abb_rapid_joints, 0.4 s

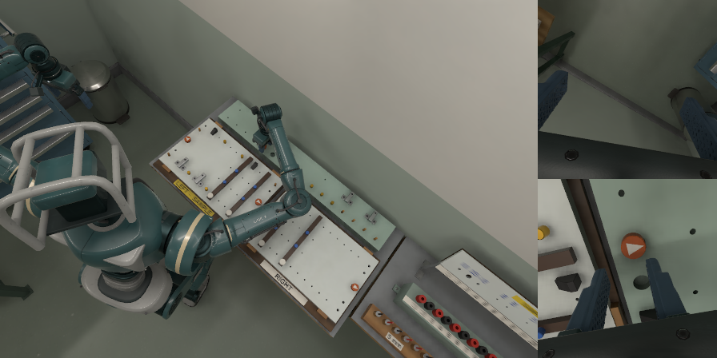R joints 88 49 -76 89 -92 102 -28, 507 -275 41, 0 0 -100, 93 -37 0, 37. L joints -1 121 22 111 126 -96 29, 339 362 194, 0 0 -100, 0 100 0, 110. Torso joints 256. Base. Camera -59 -402 1047, 40 6 -91, 34 -94 9
T_ROB_R: MoveAbsJ [87.5,48.6,-76.5,89.0,-92.0,101.9,-28.3], vmax, fine, tool0;
T_ROB_R: g_MoveTo 36.5;
T_ROB_L: MoveAbsJ [-0.9,120.9,21.8,110.6,126.1,-96.0,28.9], vmax, fine, tool0;
T_ROB_L: g_MoveTo 110.0;
Set_torso [255.5];
Set_base [0.0,0.0,0.0];

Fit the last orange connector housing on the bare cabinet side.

T_ROB_R: MoveAbsJ [87.8,44.7,-76.8,84.6,-93.0,101.4,-29.1], vmax, fine, tool0;
Set_base [-0.1,0.1,0.0];
